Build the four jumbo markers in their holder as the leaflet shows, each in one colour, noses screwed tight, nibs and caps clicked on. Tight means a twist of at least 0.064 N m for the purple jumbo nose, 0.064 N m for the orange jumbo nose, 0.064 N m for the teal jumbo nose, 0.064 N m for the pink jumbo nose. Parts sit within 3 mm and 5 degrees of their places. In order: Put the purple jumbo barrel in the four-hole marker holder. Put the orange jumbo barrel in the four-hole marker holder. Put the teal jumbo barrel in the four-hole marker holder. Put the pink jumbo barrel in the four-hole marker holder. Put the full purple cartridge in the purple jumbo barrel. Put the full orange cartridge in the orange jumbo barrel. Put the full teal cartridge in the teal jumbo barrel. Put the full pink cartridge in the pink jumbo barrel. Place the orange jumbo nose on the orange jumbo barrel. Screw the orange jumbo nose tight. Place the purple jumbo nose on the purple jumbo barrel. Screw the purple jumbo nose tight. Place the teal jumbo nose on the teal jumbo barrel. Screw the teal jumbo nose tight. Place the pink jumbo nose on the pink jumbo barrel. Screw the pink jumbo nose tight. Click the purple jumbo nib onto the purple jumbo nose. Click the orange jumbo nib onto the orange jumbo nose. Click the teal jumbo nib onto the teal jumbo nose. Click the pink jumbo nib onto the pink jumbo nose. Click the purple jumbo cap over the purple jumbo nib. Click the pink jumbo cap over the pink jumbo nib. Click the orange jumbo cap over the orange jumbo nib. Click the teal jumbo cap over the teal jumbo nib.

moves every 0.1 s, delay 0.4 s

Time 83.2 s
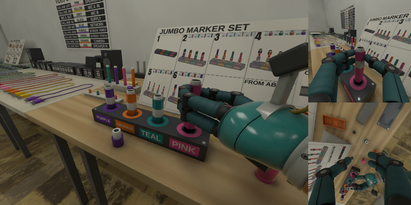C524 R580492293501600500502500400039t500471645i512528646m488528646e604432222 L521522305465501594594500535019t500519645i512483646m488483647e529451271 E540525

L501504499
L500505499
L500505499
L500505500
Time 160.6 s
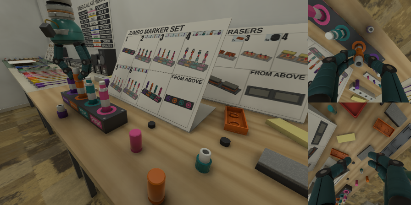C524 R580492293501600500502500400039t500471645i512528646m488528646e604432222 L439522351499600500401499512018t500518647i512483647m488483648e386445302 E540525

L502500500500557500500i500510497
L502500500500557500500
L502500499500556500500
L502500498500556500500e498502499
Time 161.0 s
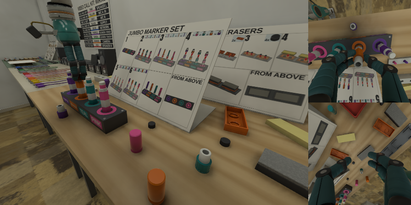C524 R580492293501600500502500400039t500471645i512528646m488528646e604432222 L440523352500600500443500582015t500516645i512484646m488483646e387445302 E540525

L501499498500557500500
L501499499500556499500
L501500498500556500500
L501500498501556500500e499502499
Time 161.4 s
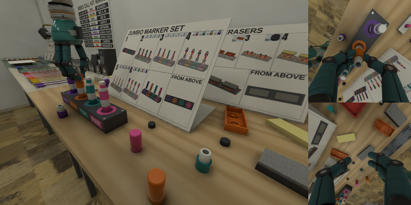C524 R580492293501600500502500400039t500471645i512528646m488528646e604432222 L440523352500600500524500597015t500516645i512484646m488483646e387446303 E540525

L501500498500556500500
L500501498500556500500
L499501498500557500500e499502499
L499500499500557500500
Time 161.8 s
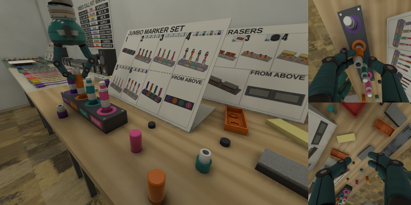C524 R580492293501600500502500400039t500471645i512528646m488528646e604432222 L441523351501600500589499545015t500516645i512484646m488483646e387446303 E540525

L499500499500556500500
L498500499500556500500
L498500500499556500500e499502500
L499500500499556500500
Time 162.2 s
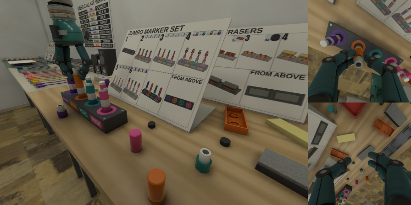C524 R580492293501600500502500400039t500471645i512528646m488528646e604432222 L441523351500600500593500463015t500516645i512484646m488483646e386447302 E540525

L499500500500557500500
L499501500500557500500e499501499
L499500501500552500500
L499500501500532500500
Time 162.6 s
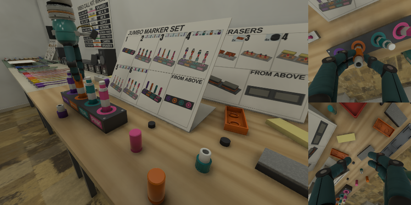C524 R580492293501600500502500400039t500471645i512528646m488528646e604432222 L440523350500600499533499406015t500516645i512484646m488483646e386447302 E540525

L499500500500511500500
L500500500500502500500
L500500500
Lt500490496i500508497m500510497
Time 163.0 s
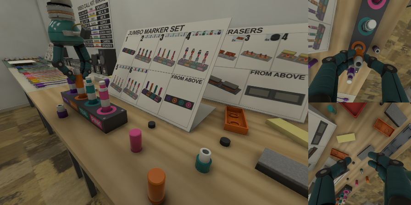C524 R580492293501600500502500400039t500471645i512528646m488528646e604432222 L440523351500600500452500412015t500516645i512484646m488483646e386447302 E540525

L500500500500497500500t500496499i500503499m500503499
L500499500500491500500t500501500i500499500m500499500
L500499500500472500500t500502500i500498500m500498500
L500499500500454500500t500503500i500497500m500497500e499502500
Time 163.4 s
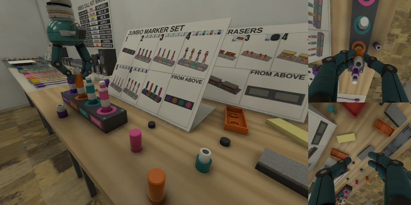C524 R580492293501600500502500400039t500471645i512528646m488528646e604432222 L440523351500600500444500417015t500516645i512484646m488483646e386447302 E540525

L501499499500446500500t500504500i500496500m500496500
L501499500500444500500t500506500i500494500m500495500
L500500500500444500500i500496500m500497500
L501499500500444500500e499501499
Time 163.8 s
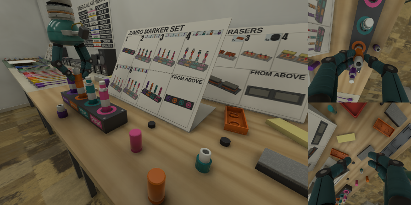C524 R580492293501600500502500400039t500471645i512528646m488528646e604432222 L440523351500600500462500408019t500518646i512482646m488481647e386447302 E540525

L501499500500444500500
L501500500500445500500
L500501500500445500500
L500501500500444500500e500501500
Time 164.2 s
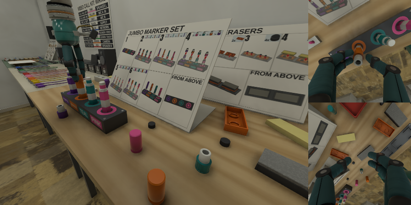C524 R580492293501600500502500400039t500471645i512528646m488528646e604432222 L440523351500600500542500409030t500524646i512477646m488477647e386447302 E540525

L500500501500444500500
L500499501500444500500
L499500501500444500500
L499500501500444500500e500501501
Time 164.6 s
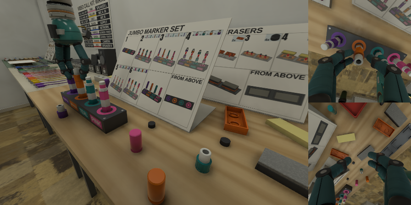C524 R580492293501600500502500400039t500471645i512528646m488528646e604432222 L440523351500600500596500471031t500525646i512476646m488477647e386446302 E540525

L499500501500444500500
L500499501500444500500
L499501500499444501500e501501501
L499500500500448500500
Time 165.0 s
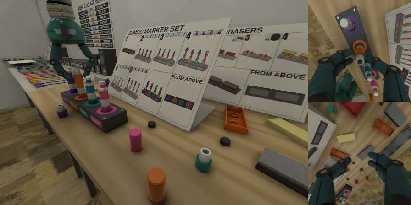C524 R580491293501600500502500400039t500471645i512528646m488528646e604432222 L440522351501600500585500553031t500525646i512476646m488477647e386446302 E540525

L500499500500468500500
L500499500500489500500
L500500500500498500500
hold
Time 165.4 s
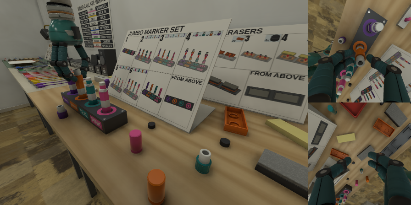C524 R580492293501600500502500400039t500471645i512528646m488528646e604432222 L440523351500600500516500599031t500525646i512476646m488477647e386446302 E540525

hold
L500500501500504500500t500496500i500504500m500505500
L500501501500511500500t500488500i500511500m500511500
L500501501500526500500t500496500i500502500m500502500
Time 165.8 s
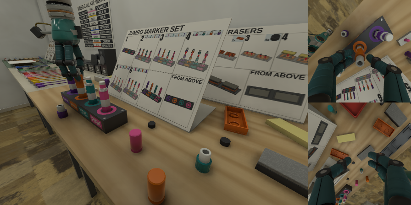C524 R580492293501600500502500400039t500471645i512528646m488528646e604432222 L440522351500600500487500599031t500525646i512476646m488477647e386446302 E540525

L500500501500541500500t500495498i500504499m500505498
L500500500500548500500t500492496i500506498m500508497e500503501
L501500500500550500500t500486495i500510497m500512496
L501500501500550500500t500486495i500509497m500512496
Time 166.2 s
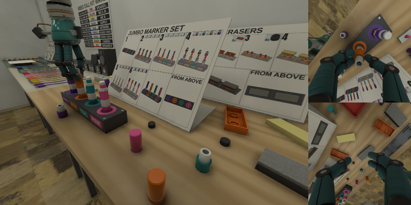C524 R580492293501600500502500400039t500471645i512528646m488528646e604432222 L439523351500600500500500600019t500519646i512482647m488482647e386446302 E540525

L500500501500550500500i500509497m500512496
L500500500500550500500
L501500499500549500500e499503500
L501500499500549500500
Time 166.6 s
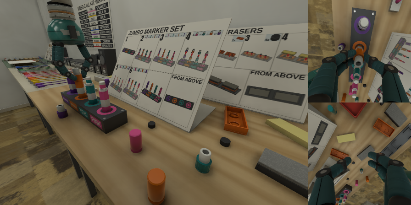C524 R580492293501600500502500400039t500471645i512528646m488528646e604432222 L440523352500600500566500575016t500517645i512484646m488483646e386446303 E540525

L500500500500549500500
L500501499500544500500
L501501500500539500500
L500500500500537500500t500491497i500505499m500508498e499503500
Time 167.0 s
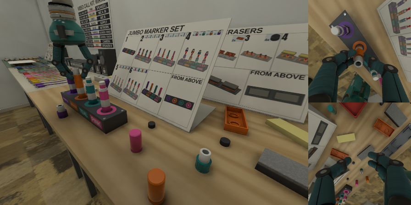C524 R580492293501600500502500400039t500471645i512528646m488528646e604432222 L440523352500600500599500510016t500517645i512485646m488483646e387446303 E540525

L500500500500536500500t500490496i500506498m500509497
L500500500500536500500t500488496i500507498m500510497
L500500500500534500500t500487495i500509497m500511496
L501500500500526500500t500486494
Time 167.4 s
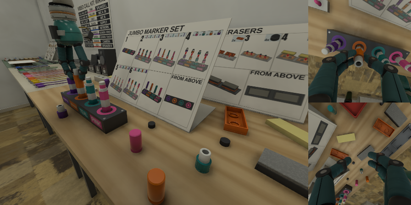C524 R580492293501600500502500400039t500471645i512528646m488528646e604432222 L440523352499600500585500448016t500517645i512485646m488484646e387446303 E540525

L501500500500518500500i500510496
L500500500500498500500i500511496m500508497
hold
hold
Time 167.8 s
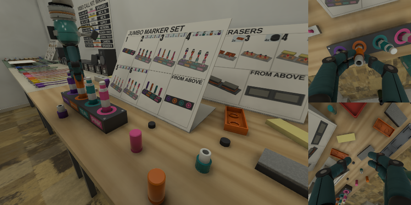C524 R580492293501600500502500400039t500471645i512528646m488528646e604432222 L440523351499600500549500413016t500517645i512484646m488485646e387447303 E540525

hold
hold
L501499500t500489496i500509497m500507498
L501497500t500496499i500503499m500503499
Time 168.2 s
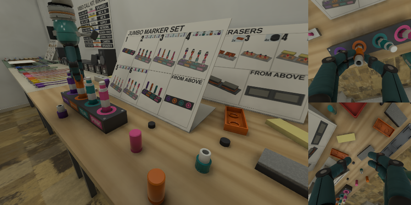C524 R580492293501600500502500400039t500471645i512528646m488528646e604432222 L440523351499600500548500412015t500517645i512483646m488485646e386446303 E540525

L501490500t500501500i500499500m500499500
L501483500500498500500t500502500i500498500m500498500
L499479499500487500500t500503500i500497500m500497500
L496480497500474500500t500504500i500496500m500496500
L493484492500465500500t500509500i500491500m500489500e493503490
L491488488500460500500e490504486
L490493485500457500500e490503484
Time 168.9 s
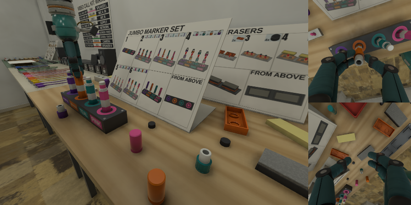C524 R580492293501600500502500400039t500471645i512528646m488528646e604432222 L440519351499600500549501413019t500519646i512482647m488483647e386446302 E540525

L489496483500457500500e490502483
L488498484500457500500t500501500e490502482
L488500485500457500500i500499500e491501482
L489504485500457500500e492501483
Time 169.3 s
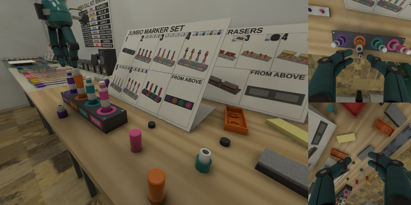C524 R580492293500600500502500400039t500471645i512528646m488528646e604432222 L438512348499600500584501446035t500527646i512474647m488475647e383447298 E540525

L490506486500456500500e493501483
L490509486500457500500e494500483
L490513487500457500500e495499485
L493516491500456500500e497498490
